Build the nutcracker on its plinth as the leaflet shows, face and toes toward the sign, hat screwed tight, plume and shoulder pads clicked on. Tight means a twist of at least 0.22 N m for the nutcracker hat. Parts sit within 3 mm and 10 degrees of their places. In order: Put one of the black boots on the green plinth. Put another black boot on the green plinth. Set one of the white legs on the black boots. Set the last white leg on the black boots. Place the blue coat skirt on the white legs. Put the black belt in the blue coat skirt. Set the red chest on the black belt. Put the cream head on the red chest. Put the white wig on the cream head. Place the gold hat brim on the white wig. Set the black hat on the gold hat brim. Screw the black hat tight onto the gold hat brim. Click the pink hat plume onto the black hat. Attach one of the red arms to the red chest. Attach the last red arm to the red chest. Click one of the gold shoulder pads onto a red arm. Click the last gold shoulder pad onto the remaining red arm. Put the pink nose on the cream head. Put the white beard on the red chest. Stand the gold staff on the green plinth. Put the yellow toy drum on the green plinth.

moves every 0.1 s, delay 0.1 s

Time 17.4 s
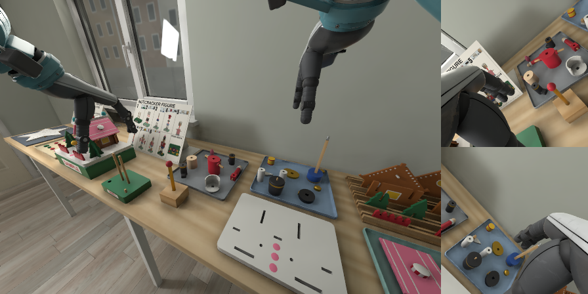C527 R542517325500600500534500594096t515488623i521606624m504606625e580513268 L437534331500600501464500407096t515512623i521394624m504394625e386543293 E521527

hold
R500497499 L500497499
R499490498e498491497 L499490499e500491498
R499481498501500500500e496484495 L499482498e499483495
R499474497e493480495 L499476497501500500500e500477495
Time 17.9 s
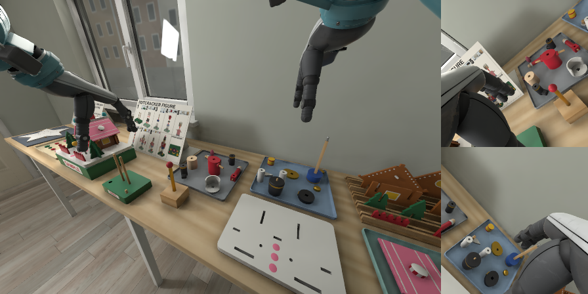C527 R542516326500600500534500594096t515488623i521606624m504606625e580514268 L437534332500600501464500407096t515512623i521394624m504394625e386544294 E521527

R500473499e490479495 L500473499e504475499
R500477501e490481496 L501476501e504478500
R500482501e493485497 L500481501e502482499
R500484500e495486497 L500484500e501485498
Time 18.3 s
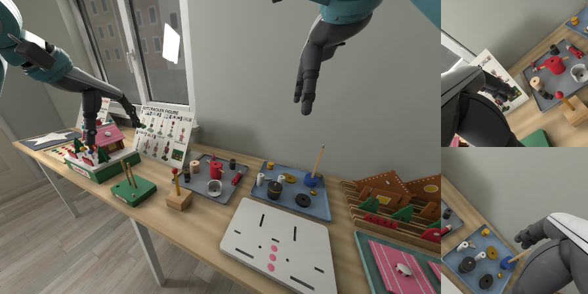C527 R543514329500600501534499594096t515488623i521606624m504606625e578514270 L439532335500600501464501407096t515512623i521394624m504394625e389542298 E521527

R500483500e495486497 L500484500e501484498
R500483501e494486498 L500483500e501483498
R501482502e493484498 L500481501e502481498
R500484502e494485498 L501483502e501482498
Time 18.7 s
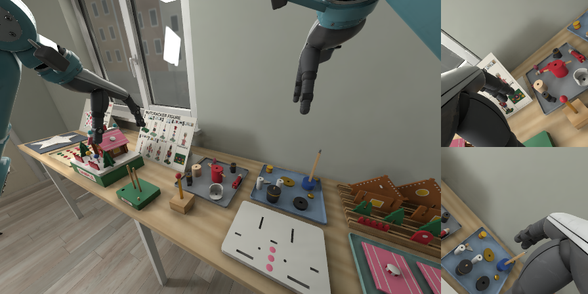C527 R545515333500600501534499594096t515488623i521606624m504606625e576516272 L440533339500600501464501407096t515512623i521394624m504394625e391544300 E521527

R500491502499500500500e497490499 L501490502499500500500e499486496
R501498502
hold
hold
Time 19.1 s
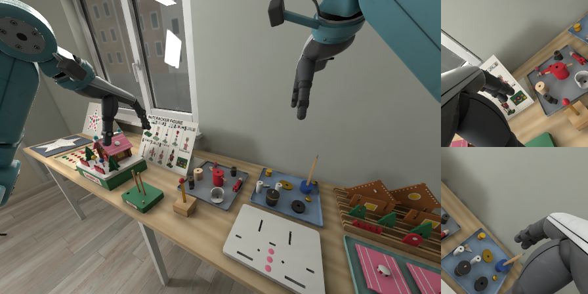C527 R546519336500600500534500594096t515488623i521606624m504606625e576518274 L441536342500600500464500407096t515512623i521394624m504394625e392544302 E521527

hold
L500499500
B501501500
B503506501
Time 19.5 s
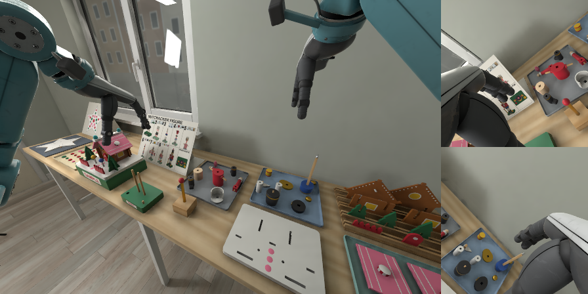C527 R546518336500600500534500594096t515488623i521606624m504606625e576518274 L441536342500600500464500407096t515512623i521394624m504394625e392544302 E521527

B507513503
B512521504
B516528505
B520535506
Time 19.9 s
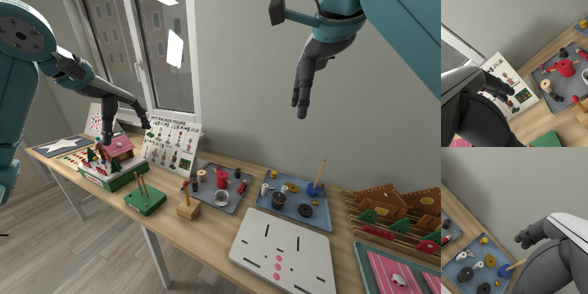C527 R546518336500600500534500594096t515488623i521606624m504606625e577518273 L441536342500600501464500407096t515512623i521394624m504394625e393544301 E521527

B523541508
B526546509
B529550509
B531554510
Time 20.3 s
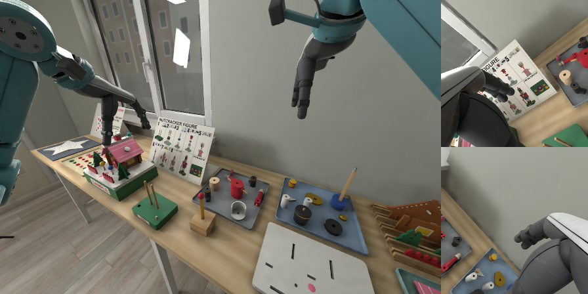C527 R546518336500600500534500594096t515488623i521606624m504606625e576518274 L441536342500600501464500407096t515512623i521394624m504394625e392544302 E521527

B532557511
B533559511
R499500500 B533559511
B533559511
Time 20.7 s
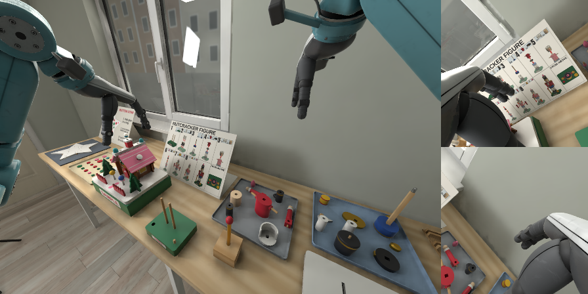C527 R546518336500600500534500594096t515488623i521606624m504606625e578518271 L441536342500600501464500407096t515512623i521394624m504394625e395544299 E521527

B533558511
B532556510
B530553510
B527549509
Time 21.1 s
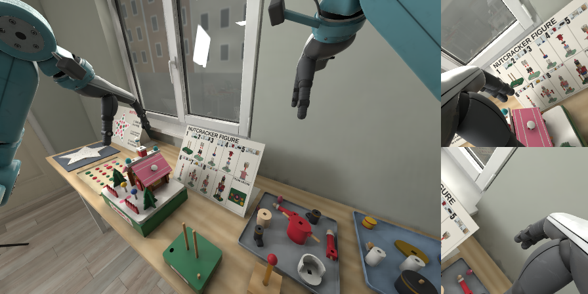C527 R546518336500600500534500594096t515488623i521606624m504606625e578518271 L441536342500600500464500407096t515512623i521394624m504394625e394544299 E521527

B525544508
B522538507
B518532506
B514525505
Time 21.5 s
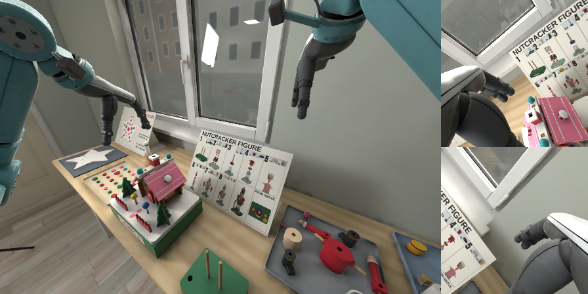C527 R546518336500600500534500594096t515488623i521606624m504606625e577518272 L441536342500600500464500407096t515512623i521394624m504394625e394544300 E521527

L501499498 B510518503
B506510502
hold
hold
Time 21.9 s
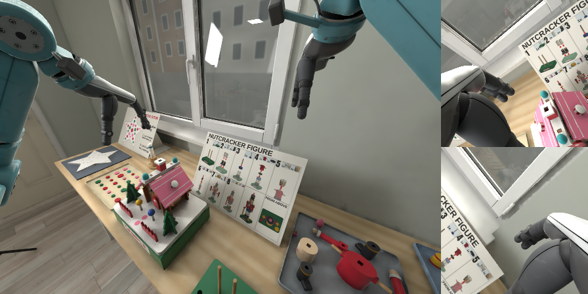C527 R546518336500600500534500594096t515488623i521606624m504606625e576518273 L441536342500600500464500407096t515512623i521394624m504394625e392544301 E521527

hold
hold
hold
hold
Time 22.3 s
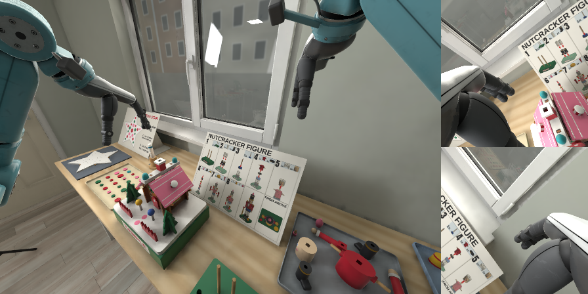C527 R546518336500600500534500594096t515488623i521606624m504606625e576518274 L441536342500600500464500407096t515512623i521394624m504394625e392544302 E521527

hold
E496502
E477513
E446531
E414549
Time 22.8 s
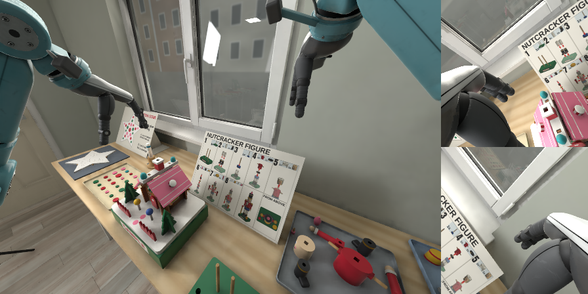C527 R545518337500600500533500594096t515488623i521606624m504606625e575518275 L440535341500600500465500406096t515512623i521394624m504394625e391544300 E520527

E394561
E392562
E410552
E442534
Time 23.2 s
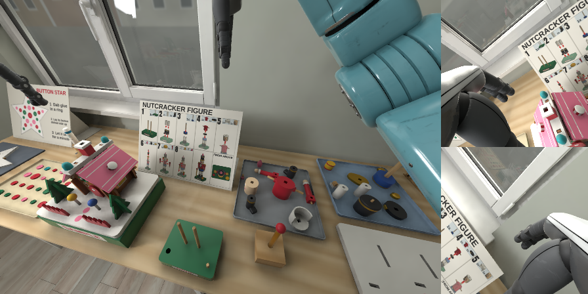C541 R497513346500600500492500600096t515488623i521606624m504606625e550513302 L399530308500600500506500400096t515512623i521394624m504394625e371539250 E496541

hold
hold
hold
hold
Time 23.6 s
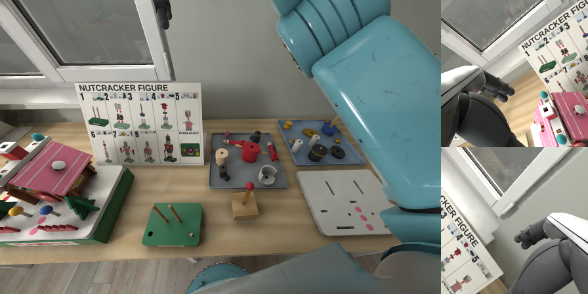C548 R474511344500600500472500596096t515488623i521606624m504606625e534511312 L386528287500600500526500403096t515512623i521394624m504394625e370537225 E484548

hold
hold
hold
hold
Li501500500m501500500
Li502500500
Li502500500m502500500
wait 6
Ri501500500m501500500
Ri502500500
Rm502500500
hold
Ri501500500
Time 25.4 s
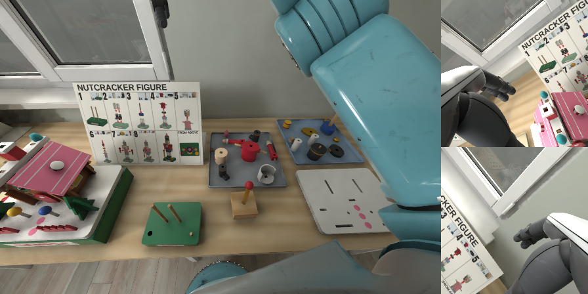C548 R473511344500600500472500596096t515488623i523605624m506606625e534510312 L386528287500600500526500403096t515512623i523394624m506394625e370537225 E484548

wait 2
R513508490t500502501i500495501m500498500e523500508 L505507499500509496500t500498501i501505501m500502500e497501484
R528517480t500507501i500489501m500492500e544502514 L511515498501518491500t500493501i501511501m500508500e497504473
R537523474t500512501i500486501m500488500e552504514 L516520497501523489500t500488501i500514501m500512500e497507471
R538525473t500513501i500488500m500488500e551505509 L517522497501526488500t500487501i500512500m500512500e499509473
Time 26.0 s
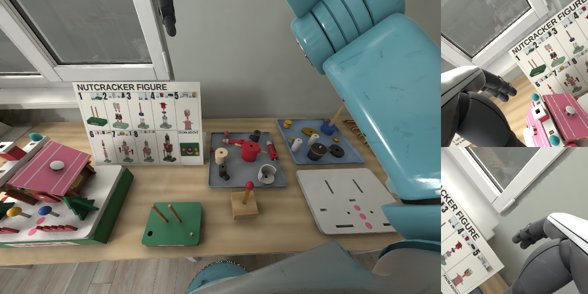C548 R477513341500600501472499596096t515489623i524602625m506605625e544511315 L387530286504600500517500402096t515511623i524398625m506395625e369538219 E484548

R538525473i500489500m500488500e549502504 L515523498501527487500i500511500m500512500
R538524473t500505499i500489500m500488500e551497498 L515523498501527486500t500495499i500511500m500512500
R538524473t500503498i500489500m500488500e552492492 L517523498502526487500t500497498i500511500m500512500
R538523474497498500500t500508499i500495500m500488500e554492487 L517523498502526487500t500492499i500504500m500512500
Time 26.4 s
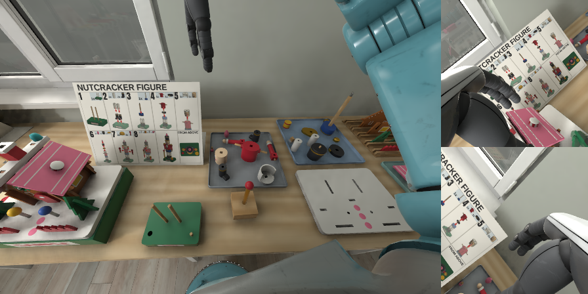C548 R495524329500600501472499596067t515504625i524584626m506588625e565512317 L396541285523597496474502403067t515496625i524416626m506412625e369541210 E484548

R534520478492493503500t500510500i500495500m500495500e554500486 L516523498501527487500t500490500i500505500m500505500
R529518483487487507500t500511500m500495500e552515488 L516524499501527487500t500489500i500504500m500505500
R528518484484483511500t500502500i500497500e553530488 L517523500501527488500t500498500i500503500
R530519483483482513500t500509499i500493499m500492499 L518523499500526488500t500491499i499507499m500508499
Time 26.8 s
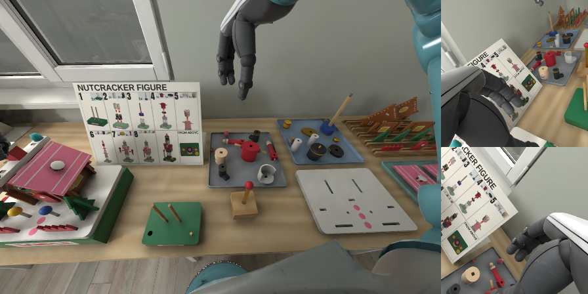C548 R509534319495600492462506592049t515513625i524576626m506578625e588513312 L404551284538591486440513421049t515487625i524423626m506422625e369546211 E484548

R531518482484482515500t500503500i500499500m500499500 L517521499500524489500t500497500i500501500m500501500
R531518482485483518500t500506499i500498499m500498499 L514518499501521490500t500494499i500503499m500502499
R531519481486484520500t500500501i500503500m500503500 L509511499501513494500t500500501i500497500m500497500
R532520481488485522500 Li500498500
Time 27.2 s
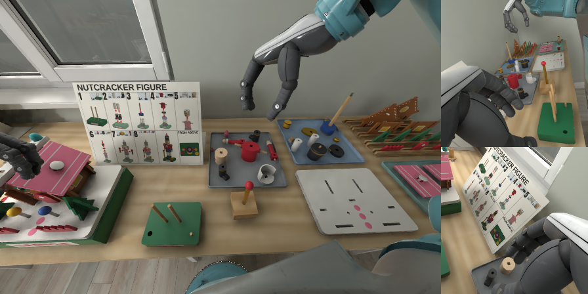C548 R521541310479592466437514577039t515519624i524573625m506573625e611529302 L412559283546585472420526447040t515481624i524427625m506427625e371555221 E484548

R532520480490487524500
R532520480493489525500
R531519480499493526500t500500499 Lt500500499
R531519481506498525500e517490422
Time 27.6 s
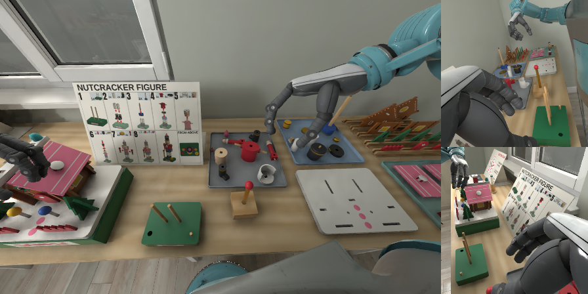C548 R534549301459575448421500561042t515518625i524575625m506575625e630537274 L413560283546584471418528450042t515482625i524425625m506425625e371557222 E484548

R530518480515499515500
R528517478521498503500
R525515479519494493500
R521512483514491487500
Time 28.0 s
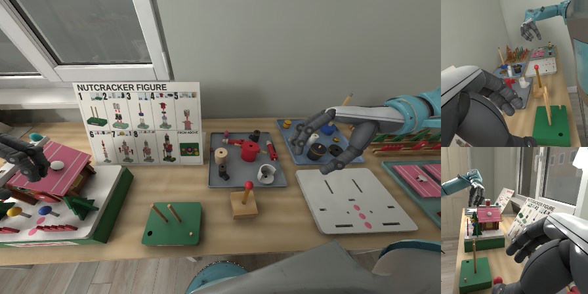C548 R546557293444572460422470555041t515518624i524575625m506575625e635534244 L413560283546584471418528450042t515482624i524425625m506425625e371557222 E484548

R513507491508494490500
R505503497 L500500501
R501501499500499499500
hold
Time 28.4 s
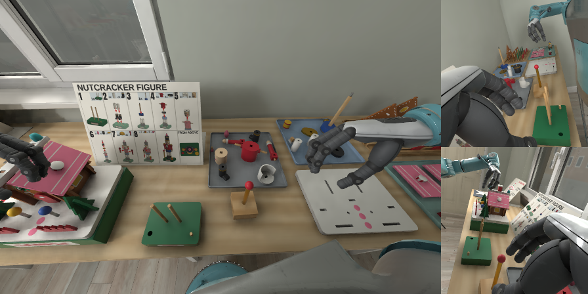C548 R553561289456584467415473545042t515518624i524575625m506575625e635534236 L413560283546584471418527450042t515482624i524425625m506425625e371557222 E484548

hold
Re501509502
Re501519505
Re501523505
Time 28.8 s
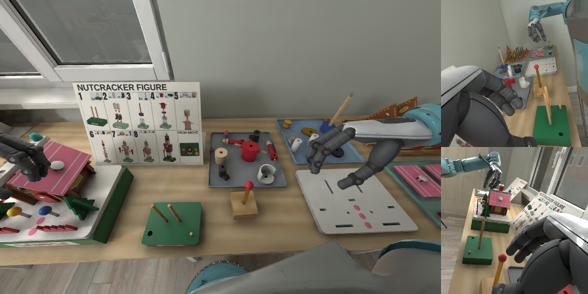C548 R553561288457584466415474545042t515518624i524575625m506575625e635535237 L413560283546584471418527450042t515482624i524425625m506425625e371557223 E484548

Re500522506
Re500521505
Re500522506
Re499522507 Le500500499
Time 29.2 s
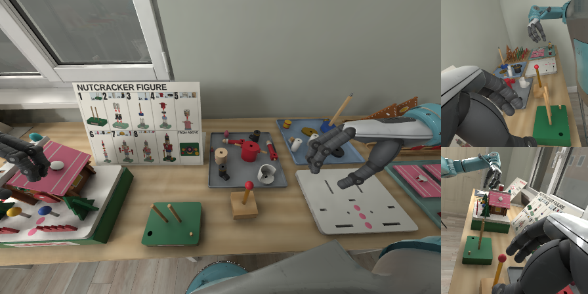C548 R553561288456583466415473545042t515518624i524575625m506575625e635545239 L413560283546584471418527450042t515482624i524425625m506425625e371557222 E484548

Re498521506
Re497521507
Re496521509
Re496521508
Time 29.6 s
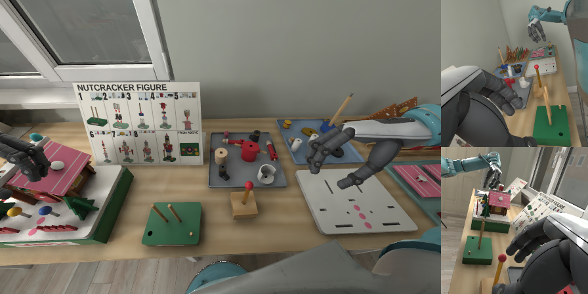C548 R553561288456584466415474545042t515518624i524575625m506575625e634554242 L413560283546584471418527450042t515482624i524425625m506425625e371556222 E484548

Re495521509
Re494521510
Re494520509
hold
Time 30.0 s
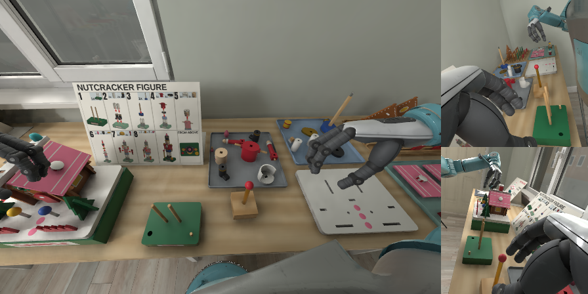C548 R553561288456584466415473545042t515518624i524575625m506575625e632563246 L413560283546584471418527450042t515482624i524425625m506425625e371557222 E484548

hold
hold
L500501500
hold
Re499498498 Le501495498
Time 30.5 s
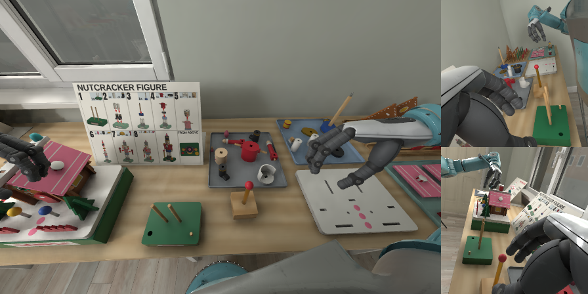C548 R553561288456584466415474545042t515518624i524575625m506575625e631566247 L413560283546584471418527450042t515482624i524425625m506425625e371557222 E484548

R499501500e499494496 Le501491497
R500501500e499491493 Le502490497
Re500490492 L500502500e503491497
Re500487492 Le503489497
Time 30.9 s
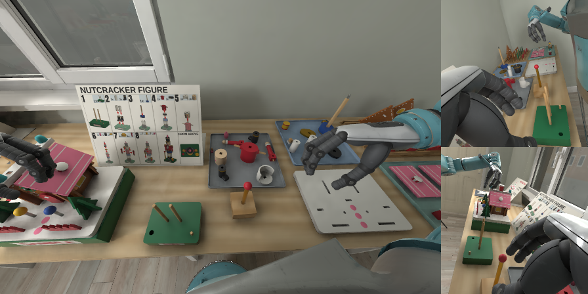C548 R552564290456583466415473545042t515518624i524575625m506575625e631567247 L412563284546584471418527450042t515482624i524425625m506425625e371557222 E484548

Re500486491 Le503488496
Re499485491 Le503486496
Re499483491 Le504486497
Re500482491 Le504485497
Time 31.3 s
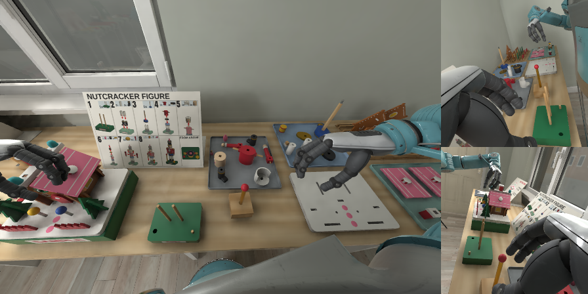C548 R551572292456583466415473545042t515518624i524575625m506575625e630569246 L411571287546584471418528450042t515482624i524425625m506425625e372560224 E484548

Re500482492 Le504485497
Re500483493 Le504485497
Re500483493 Le504486498
Re500483494 L500500500e504486499
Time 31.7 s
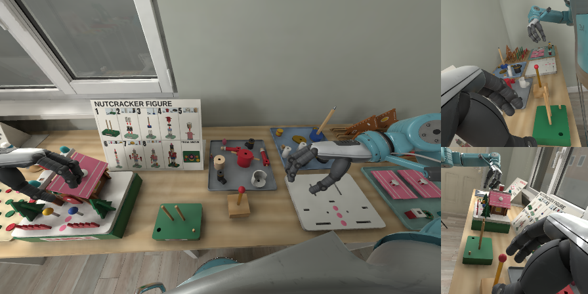C548 R550581295456583466415473545042t515518624i524575625m506575625e629571245 L411581290546584471418527450042t515482624i524425625m506425625e373563225 E484548

Re500483495 Le504486499
Re499484496 Le504487499
R500499500e499486496 Le504489499
Re500488497 Le503491500
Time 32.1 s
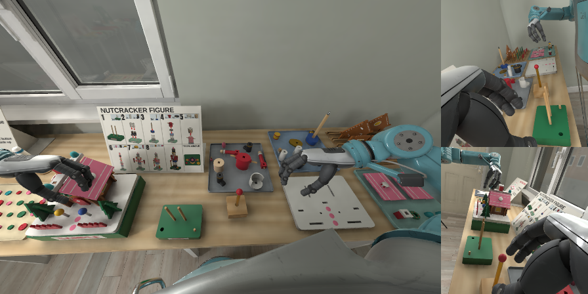C548 R550590298456583466415473545042t515518624i524575625m506575625e628572245 L410590292546584471418528450042t515482624i524425625m506425625e374566227 E484548

Re500491498 L500499500e502492500
Le501494500
R500499500
hold
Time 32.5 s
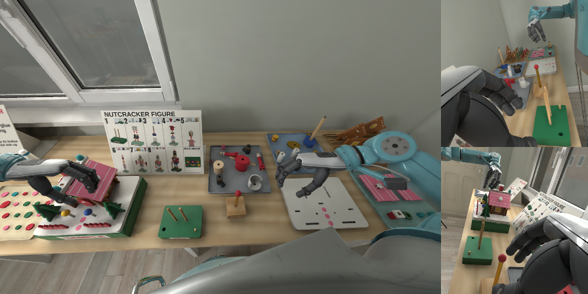C548 R549595299456583466415473545042t515518624i524575625m506575625e627573245 L410595293546584471418527450042t515482624i524425625m506425625e374568228 E484548

hold
hold
R496498518499508498500t500498500i500502500m500502500e509479514
R492497537498515496500e516460529
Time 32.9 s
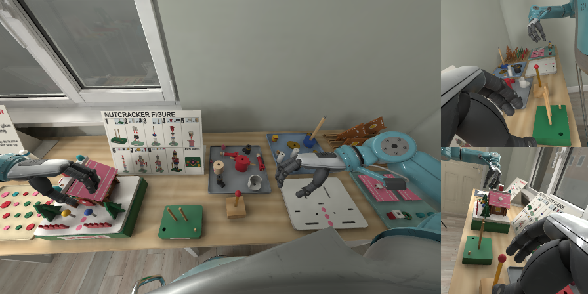C548 R549595300456584467415474546042t515518624i524575625m506575625e627573245 L410595293546584471418527450042t515482624i524425625m506425625e374568228 E484548

R490500547498519495500e515450538
R490506550498521495500e509450542
R492511549498522495500e502455543
R493516549498522495500e496464543
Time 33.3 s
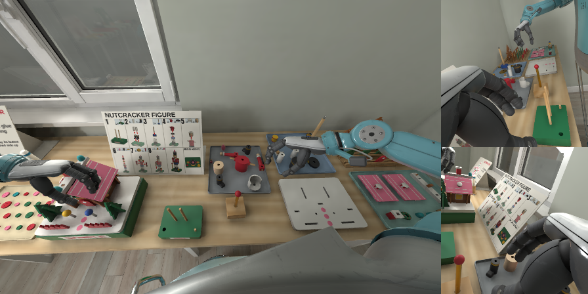C548 R545597320455586476430482569045t515517624i524577625m506577625e633554261 L410595293546584471418527450042t515482624i524425625m506425625e375568228 E484548

R494519548499522495500
R494521548499522495500
R494522546498521495500e482491541 Le500500499
R494522545498520495500e480500538
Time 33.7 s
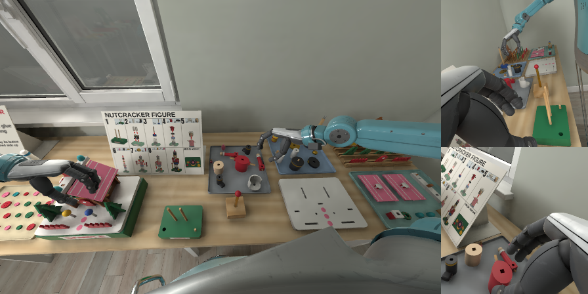C548 R543606340456589487453490588045t515517624i524577625m506577625e629541280 L410595293546584471418527450042t515482624i524425625m506425625e374568228 E484548

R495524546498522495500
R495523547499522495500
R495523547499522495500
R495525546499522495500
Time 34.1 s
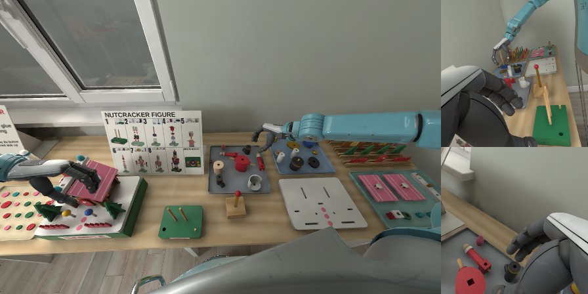C548 R540616360460592496481496598045t515517624i524577625m506577625e619543296 L410595293546584471418527450042t515482624i524425625m506425625e375568228 E484548

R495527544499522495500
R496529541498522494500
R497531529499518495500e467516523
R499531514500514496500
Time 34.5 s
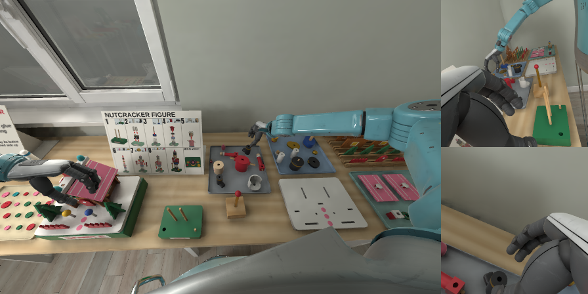C548 R538628377467594504511500599045t515517624i524577625m506577625e605550309 L410595293546584471418527450042t515482624i524425625m506425625e374568228 E484548

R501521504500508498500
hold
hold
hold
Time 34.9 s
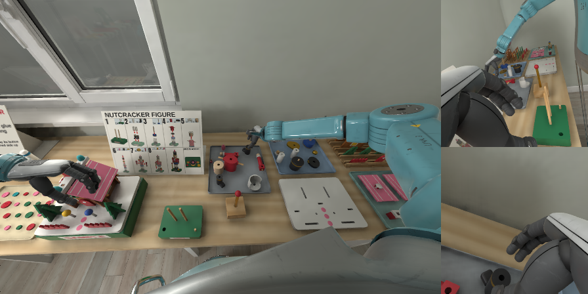C548 R539635379469595507521500598045t515517624i524577625m506577625e598554313 L410595293546584471418527450042t515482624i524425625m506425625e374568228 E484548

R499511501500502499500
R499522502500503499500
R499522501
R500514501500501500500
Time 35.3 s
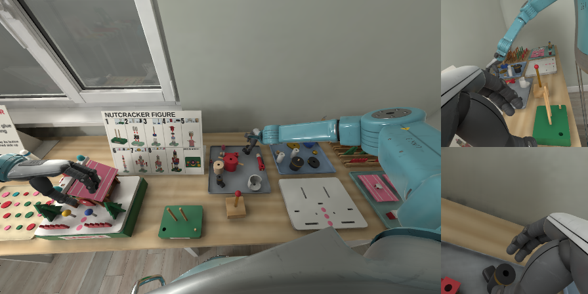C548 R538641380471595507523500597045t515517624i524577625m506577625e596557313 L410595293546584471418527450042t515482624i524425625m506425625e375568228 E484548

R500507500
R500502500t500503500i500498500m500498500
R500501500t500509500i500492500m500492500
Rt500512500i500489500m500489500
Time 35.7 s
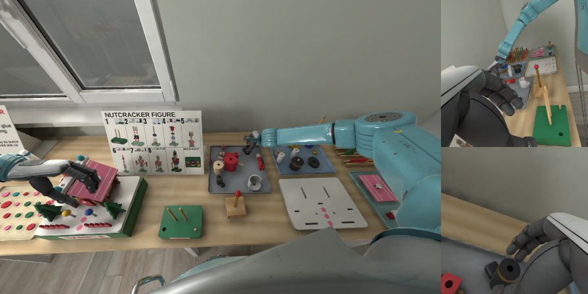C548 R538644380471595508524500597043t515518624i524576625m506576625e595560313 L410595293546584471418527450042t515482624i524425625m506425625e374568228 E484548

R500501500t500511500i500489500m500489500
Rt500499500i500499500m501500500
Rt500504499i500499499m500499499
Rt501510497i499497499m500496498
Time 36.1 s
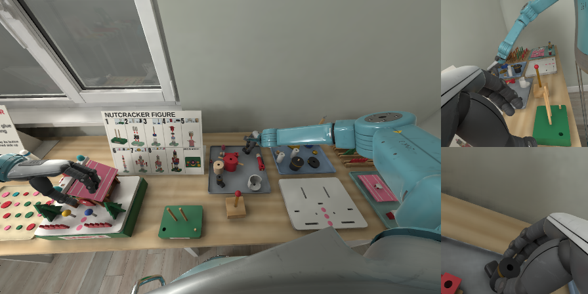C548 R538644380471595508524499597025t515527624i524566625m506567625e595560313 L410595293546584471418527450042t515482624i524425625m506425625e374568228 E484548

R500497500t501515496i499492498m499492498
R500493500
R500490500t501512497
R500488500
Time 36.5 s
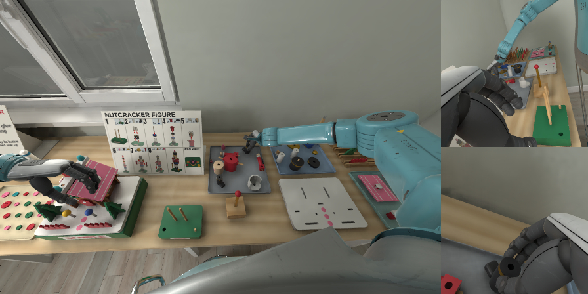C548 R538643380471595508524500597022t515529623i523566625m506566625e595559313 L410595293546584471418527450042t515482624i524425625m506425625e374568228 E484548

R500487501
R500488500e502491501
R500492500
hold
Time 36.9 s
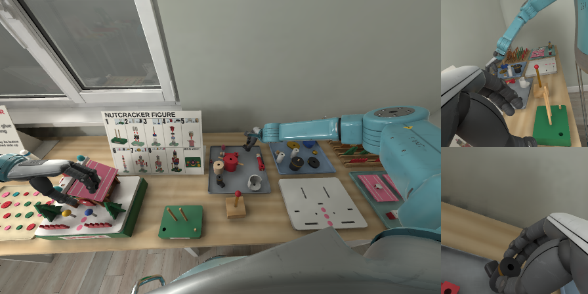C548 R538637380471595508524499597022t515529624i524566625m506566625e597556313 L410595293546584471418527450042t515482624i524425625m506425625e374568228 E484548

hold
hold
R496488498500494500500
R491476494500486500500
R480472487501480500500
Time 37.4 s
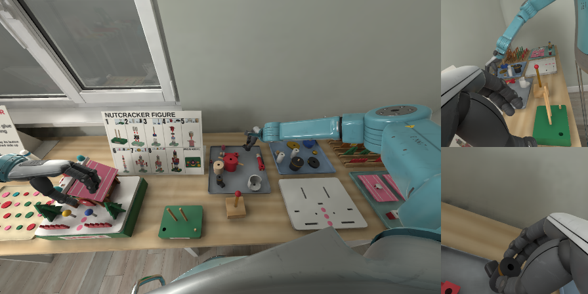C548 R538635380471595507520500598022t515529624i524566625m506566625e597555313 L410595293546584471418527450042t515482624i524425625m506425625e375568228 E484548

R469474480501475500500
R462475476500473500500e498480504
R460476475500473500500e491477508
R461477475500473500500
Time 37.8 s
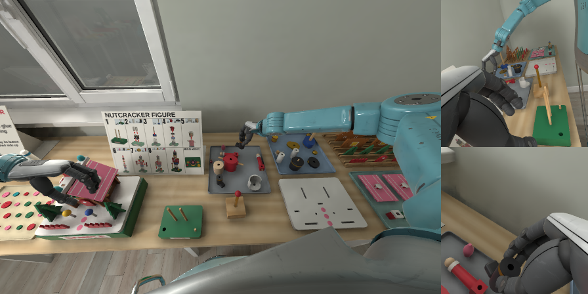C548 R526624372470595497486498599022t515529624i524566625m506566625e599547313 L410595293546584471418527450042t515482624i524425625m506425625e374568228 E484548

R461478474500473500500
R462480471500473500500
R463482467500473500500t500512497
R465483466500473500500e484488507
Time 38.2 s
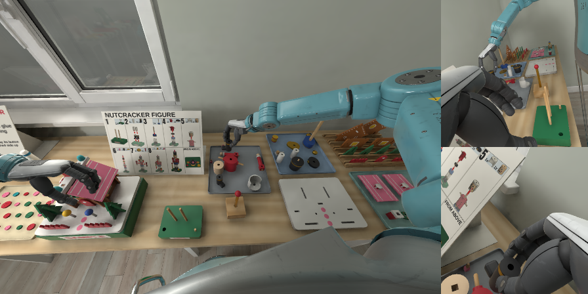C548 R509614360474595486448498586022t515529624i524566625m506566625e593538317 L410595293546584471418527450042t515482624i524425625m506425625e374568228 E484548

R465484464500473500500
R465486462500473500500
R466487461500473500500
R468489459499472500500
